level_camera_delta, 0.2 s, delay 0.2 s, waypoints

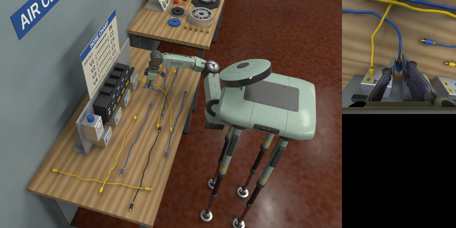R -87 1438 1447, -21 98 1, -5 0 -100, 15. Base. Camera 1528, 3 76 64, 100 -4 0

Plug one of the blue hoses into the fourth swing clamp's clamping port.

R475530525500524500486 B500499500
